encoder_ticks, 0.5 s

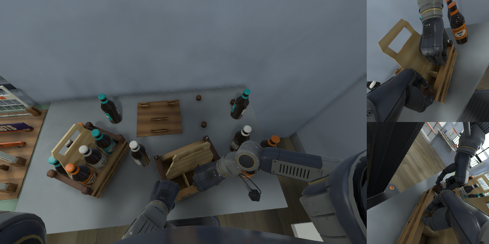R joints 78 55 -140 111 69 -42 -71, 219 -94 87, 12 5 -99, -32 95 1, 0, tips 15 37 124, 16 58 126, 6 44 74, -9 40 66, -21 39 59. L joints -10 -50 -33 120 -39 -41 22, 180 23 108, 0 0 -100, -91 40 0, 7, tips 13 -33 124, 16 -64 125, 7 -45 63, -10 -43 56, -22 -42 51. Torso joints 749. Base. Head -6 60. Camera 96 -8 773, 50 -5 -87, -10 -99 0
2939,2672,457,3316,2838,1572,1242,0,15,37,124,16,58,126,6,44,74,-9,40,66,-21,39,59,1937,1481,1677,3411,1609,1584,2300,7,13,-33,124,16,-64,125,7,-45,63,-10,-43,56,-22,-42,51,749,0,0,2048,1983,2732

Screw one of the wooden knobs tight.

2937,2668,453,3303,2835,1573,1238,3,14,33,125,16,60,126,6,44,74,-9,40,67,-21,39,59,1936,1483,1679,3416,1611,1578,2295,9,13,-30,124,16,-67,125,7,-44,64,-10,-43,56,-21,-41,51,749,0,0,2048,1982,2732
